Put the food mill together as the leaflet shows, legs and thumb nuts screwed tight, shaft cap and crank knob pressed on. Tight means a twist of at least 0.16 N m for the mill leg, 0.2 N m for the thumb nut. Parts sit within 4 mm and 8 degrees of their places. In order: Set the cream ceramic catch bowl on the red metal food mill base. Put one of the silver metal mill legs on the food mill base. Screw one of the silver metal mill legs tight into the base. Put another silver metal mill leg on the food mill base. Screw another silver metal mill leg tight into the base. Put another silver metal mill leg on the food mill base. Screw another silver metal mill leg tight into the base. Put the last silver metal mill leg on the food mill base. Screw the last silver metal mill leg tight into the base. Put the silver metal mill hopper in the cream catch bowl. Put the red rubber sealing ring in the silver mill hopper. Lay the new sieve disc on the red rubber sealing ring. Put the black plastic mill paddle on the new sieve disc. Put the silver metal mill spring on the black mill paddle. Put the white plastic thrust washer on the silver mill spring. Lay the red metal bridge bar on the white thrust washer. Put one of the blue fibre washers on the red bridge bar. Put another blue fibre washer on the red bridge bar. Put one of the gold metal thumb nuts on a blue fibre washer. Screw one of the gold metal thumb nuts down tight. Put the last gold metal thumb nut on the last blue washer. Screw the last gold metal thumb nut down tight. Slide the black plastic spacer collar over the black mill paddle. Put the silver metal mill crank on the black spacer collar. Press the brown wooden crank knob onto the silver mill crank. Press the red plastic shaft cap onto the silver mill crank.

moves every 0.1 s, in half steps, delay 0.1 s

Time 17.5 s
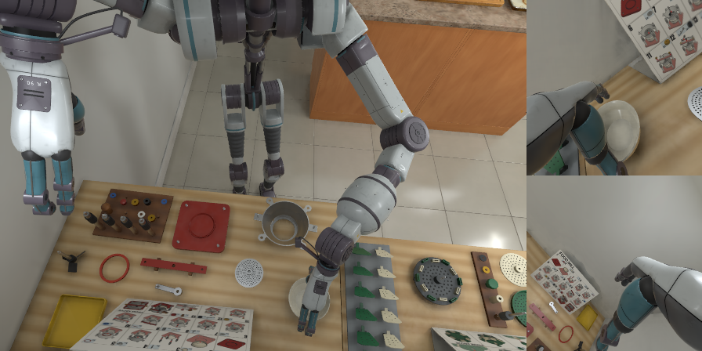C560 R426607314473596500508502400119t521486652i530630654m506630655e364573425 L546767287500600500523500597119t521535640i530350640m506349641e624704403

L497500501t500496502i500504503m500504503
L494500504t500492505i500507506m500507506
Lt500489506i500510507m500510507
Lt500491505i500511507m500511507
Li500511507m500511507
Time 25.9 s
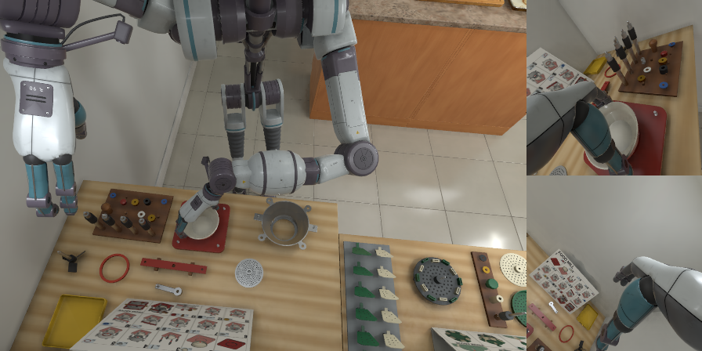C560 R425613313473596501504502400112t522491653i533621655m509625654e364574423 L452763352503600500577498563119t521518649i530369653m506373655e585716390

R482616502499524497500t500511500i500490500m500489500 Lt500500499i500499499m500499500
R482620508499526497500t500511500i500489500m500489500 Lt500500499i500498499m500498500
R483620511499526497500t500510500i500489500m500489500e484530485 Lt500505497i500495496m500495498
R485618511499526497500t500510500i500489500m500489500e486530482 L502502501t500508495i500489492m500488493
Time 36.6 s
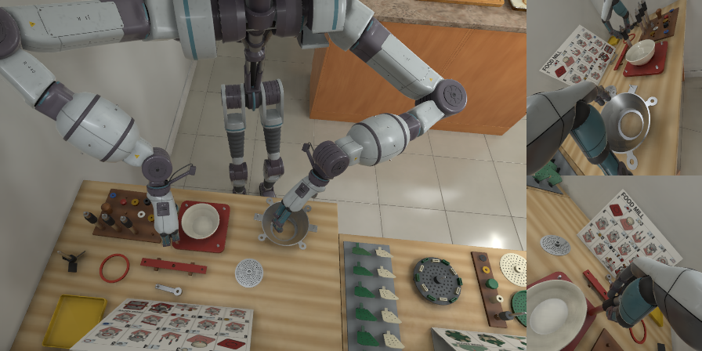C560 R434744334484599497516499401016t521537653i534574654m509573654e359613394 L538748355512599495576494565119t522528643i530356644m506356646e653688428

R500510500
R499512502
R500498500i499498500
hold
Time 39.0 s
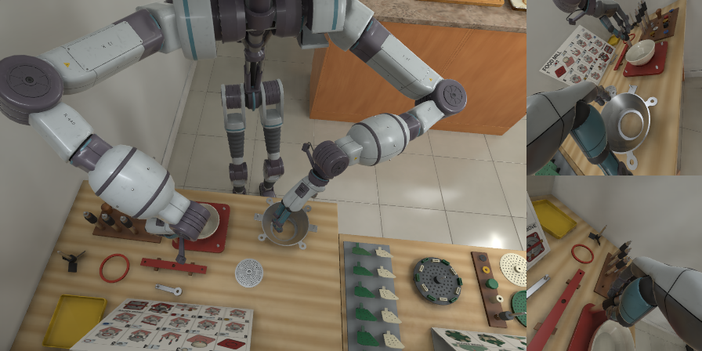C560 R433745334505598517403500526017t521538653i534576655m509575655e384624367 L538748355512599495576494565119t522528643i530356644m506356646e653688428

R503502499t500503499
R503502499500502500500t500502500i500499500m500498499
R501500498500500500500t500500501i500501500m500501500e505494498
R501502498501464498500t500499500e509482499
R503502499499416497500i500501500m500501500
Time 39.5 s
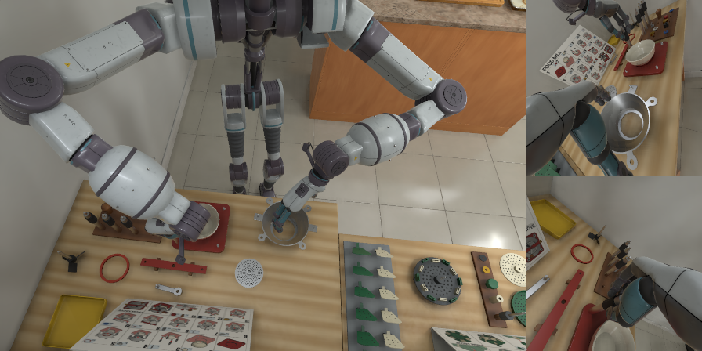C560 R433745334504598517403500525019t521537654i534577655m509576655e385623367 L538748355512599495576494565119t522528643i530356644m506356646e653688428

R504500500499384497500t500499499i500502500m500501500
R505500504498374499500t500497500i500503500m500502500
R505498504496372499500i500503500m500503500e454472540
R502498505497376497500t500501500i500499500m500498499
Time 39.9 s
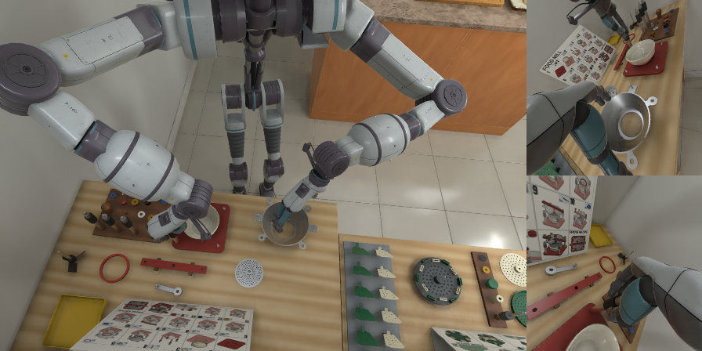C560 R433746334491598516414500449023t521535653i534579655m509578655e382615371 L538748355512599495576494565119t522528643i530356644m506356646e653688429

R500500504499410497500t500506500i500495500m500495499
R499498502499456497500
R502500501499488497500t500502500i500496500
Rt500508498i499497499m500497499
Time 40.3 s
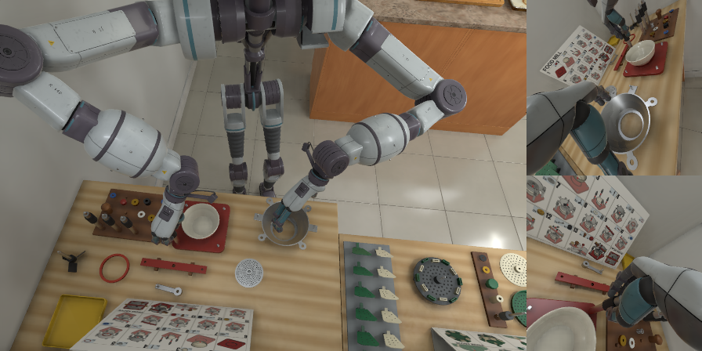C560 R433745335485598509450501413018t522537654i534576655m509575655e375614377 L538748355512599495576494565119t522528643i530356644m506356646e653688428

R500500500498500499500t502519494i498492497m500492496
R500500500t503527490i498488495m499488494
hold
R501500498500502500500t503527490i498486495m499486494
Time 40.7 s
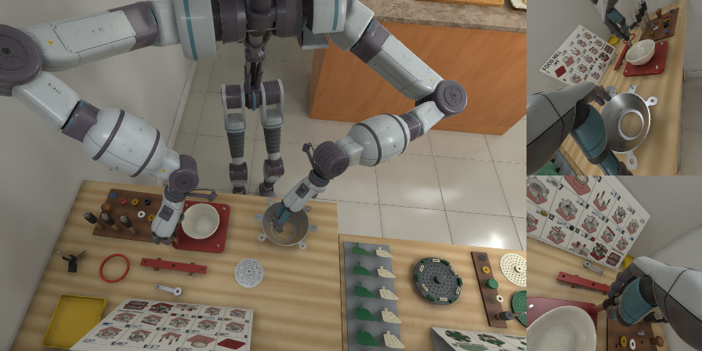C560 R433745335485599509451500413015t522539653i534575654m508575654e374614378 L538748355512599495576494565119t522528643i530356644m506356646e653688428

R501500498500506500500t502525492i498487496
R498500499500512500500m500487495
R498500499500522500500t503527490i497487495m500487494
R498500499502534501500
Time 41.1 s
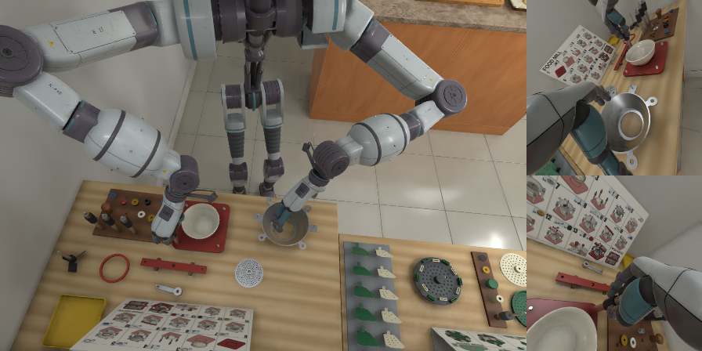C560 R433745335486599509446500416014t521539653i534575654m508574654e375615377 L538748355512599495576494565119t522528643i530356644m506356646e653688428

R499500497502546501500
R499500497501552503500
R499500497501554503500
R499500497501554503500
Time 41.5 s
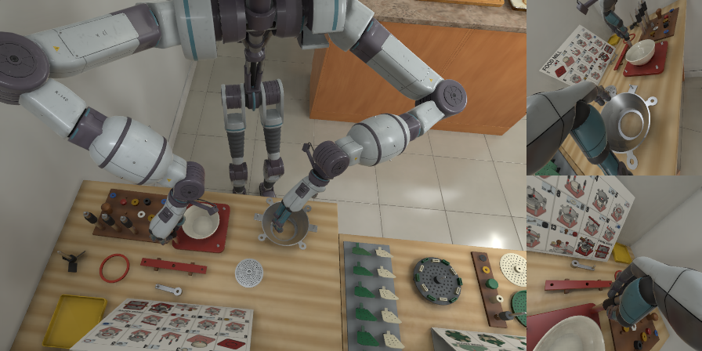C560 R433745335490599514422500437014t521539653i533575654m509574654e381616372 L538748355512599495576494565119t522528643i530356644m506356646e653688428

R498500499500556500500
R498500499500556500500
R498500499502556501500
R499500497502554501500
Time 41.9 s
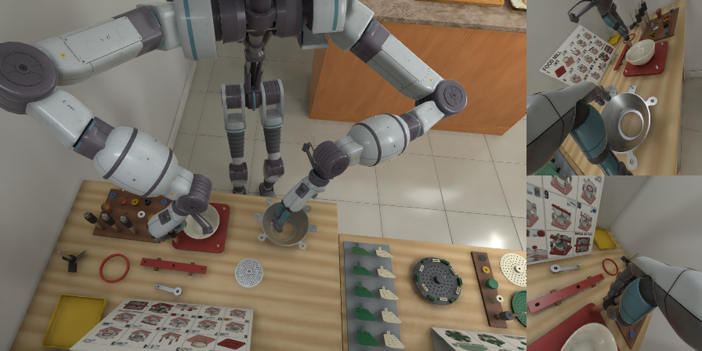C560 R433746334496599516404501471014t521539653i533575654m509574654e384619369 L538748355512599495576494565119t522528643i530356644m506356646e653688428

R499500497501554503500
R499500497501554503500
R496500499502554501500
R499498497502548501500e494518500
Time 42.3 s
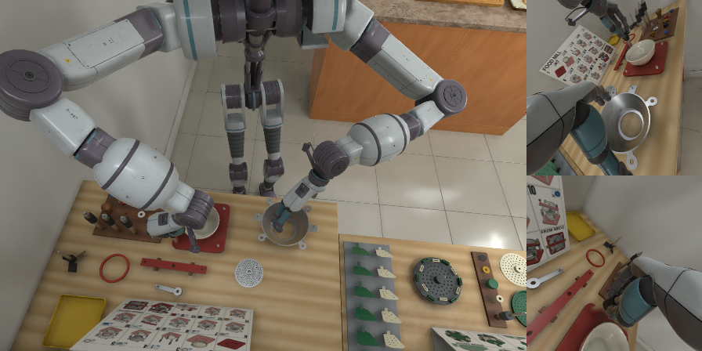C560 R433746334502599517400500509014t521540653i533575654m509575654e385622367 L538748355512599495576494565119t522528643i530356644m506356646e653688428

R499498497502528501500
hold
hold
R500498500500502500500t503523493i498489497m499488495
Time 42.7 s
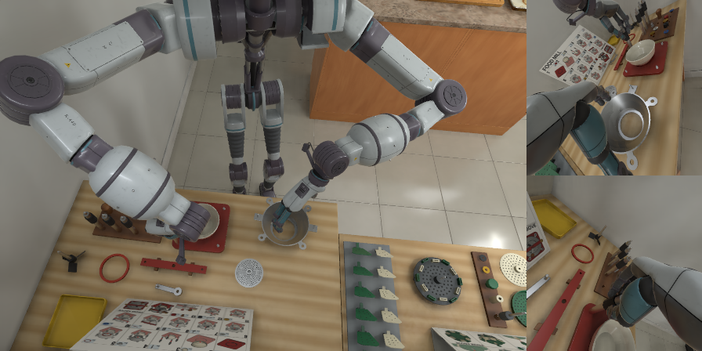C560 R433746334505598517403500526014t521540653i533575654m509575654e385624367 L538748355512599495576494565119t522528643i530356644m506356646e653688428

R500498500500496500500t501510498i499495499m500495498
R500500500499456497500t500499500i500500499m501500500
R502500501499408497500i500500499m500501500
R504500501498380499500i500501500
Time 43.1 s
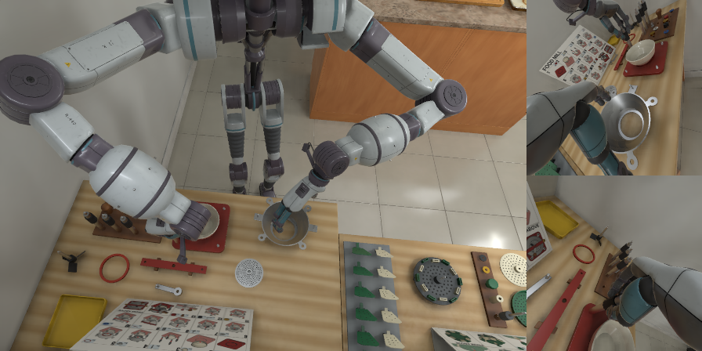C560 R433746334502598518400501508017t520538653i533576654m509576655e385621368 L538748355512599495576494565119t522528643i530356644m506356646e653688428

R505500504498374499500t500500499i500501500m500501499e474468528
R504500506499374497500t500499499i500503500m500502499
R502500505497380497500t501504499i500499500m501498499
R500502506497420497500t502516497i499494499m500492498
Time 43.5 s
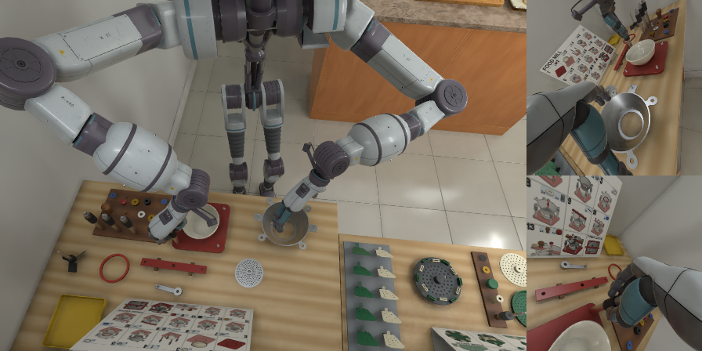C560 R433745334488598514429501429021t521536652i533578654m508578654e378615375 L538748355512599495576494565119t522528643i530356644m506356646e653687429

R500500504499464497500t503526493i498488497m500487496
R500500500498490499500t502528491i498487496m499486495
Ri498486495m499486494
hold
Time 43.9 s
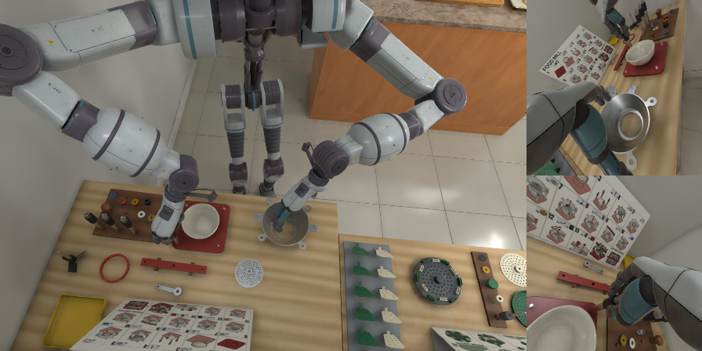C560 R433745335485598509451500413015t523540653i533577654m509575654e374614378 L538748355512599495576494565119t522528643i530356644m506356646e653688429

hold
R499500497501506498500
R499502497500512500500
R499502497500522500500
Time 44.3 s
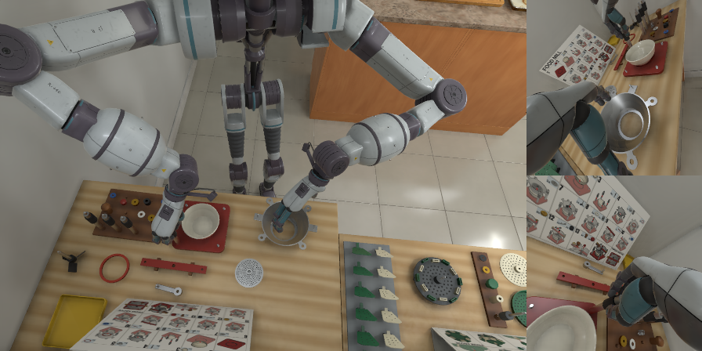C560 R433745335486599509449501414015t523540653i533576654m509575654e375614377 L538748355512599495576494565119t522528643i530356644m506356646e653688429

R499502497500530500500
R498502495500542500500
R498502495501550503500
R498502495501554503500t501527490i498488496
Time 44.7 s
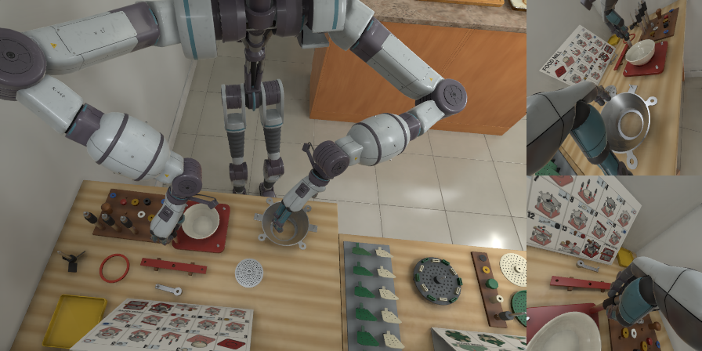C560 R433745335489599512430501428015t522540653i533576654m509575654e379616374 L538748355512599495576494565119t522528643i530356644m506356646e653688429

R497502497501556503500
R497502497501556503500
R497500497501556503500
R497500497501556503500
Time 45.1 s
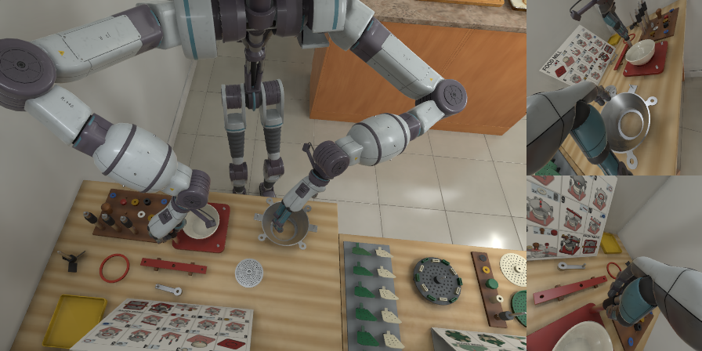C560 R433745334494598516409501459015t522540653i533576654m509575654e383618370 L538748355512599495576494565119t522528643i530356644m506356646e653688429

R497502497500556500500
R497502497500556500500
R496500499502556501500e503520493
R496500499501556503500
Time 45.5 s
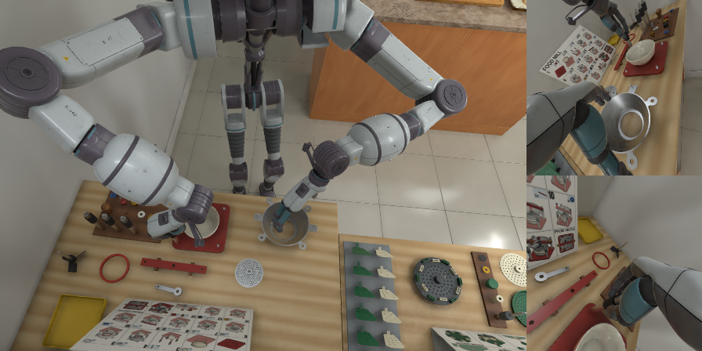C560 R433745334501599517400501496015t521540653i533576654m509575654e385621368 L538748355512599495576494565119t522528643i530356644m506356646e653688428

R498500499501552503500
R498500499502534501500
hold
hold
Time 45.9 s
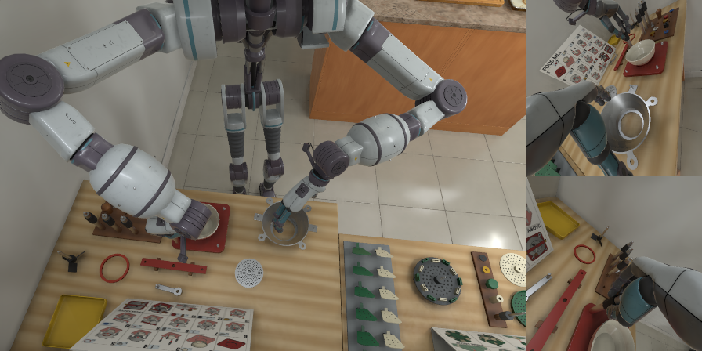C560 R433745334505598517403501525015t521540653i533576654m509575654e384623367 L538748355512599495576494565119t522528643i530356644m506356646e653688428

hold
hold
R500500500500502500500t500514496i499494498m500493497
R500500500500496500500t500499500i500499500m500499500
R501500498500456500500i500501500m500501500
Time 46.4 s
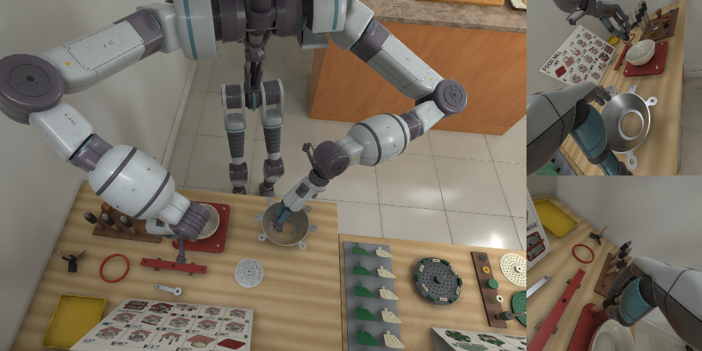C560 R433745334505598517403501526015t521540653i533576654m509576654e384623367 L538748355512599495576494565119t522528643i530356644m506356646e653688428

R503502499498408499500e497478507
R504502501498380499500t500500499i500501500m500501500
R502502505498374499500i500502500m500501500
R502500505499374497500t500498500i500503500m500503500
